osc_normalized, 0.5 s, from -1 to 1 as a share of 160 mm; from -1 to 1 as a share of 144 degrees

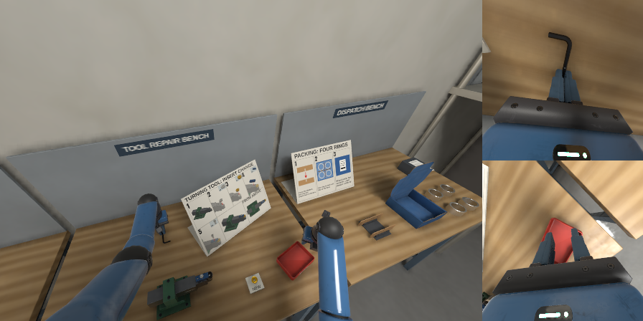R 524 -263 114, 30 0 -95, -27 -96 -8, 34. L 605 423 12, 0 0 -100, -43 90 0, 6. Base. Camera 116 4 860, 79 4 -62, 5 -100 0

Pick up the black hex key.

[0.035, 0.149, 0.031, 0.072, -0.019, -0.198, 0.28, -0.008, -0.014, 0.375, 0.004, 0.000, -0.003, 1.00, 0.000, 0.000, 0.000]
